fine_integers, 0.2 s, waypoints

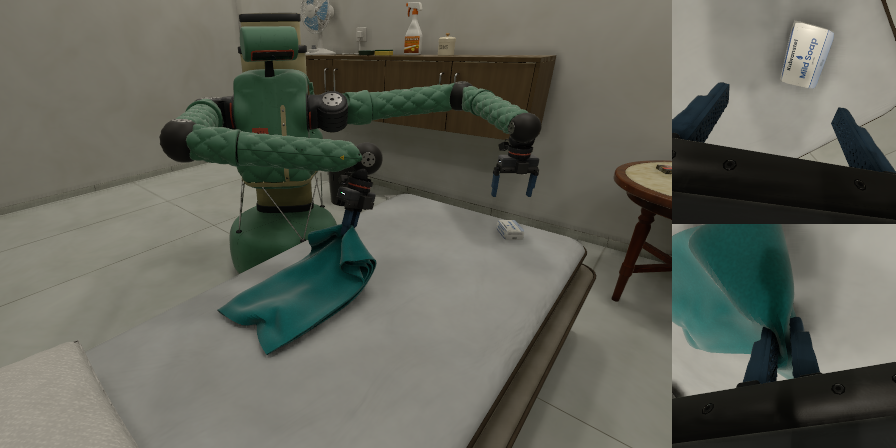R 708 264 134, 22 -27 -94, -60 72 -35, 13. L 534 811 163, 0 0 -100, 9 100 0, 100. Camera 1639 200 614, -90 3 -44, 4 100 -2
70825,26362,13362,-10218,27978,-5023,1343,53412,81101,16311,1379,31378,-15,10049

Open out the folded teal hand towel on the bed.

69193,28320,12366,-10172,27839,-5384,860,53386,81113,16228,1379,31392,-24,10049
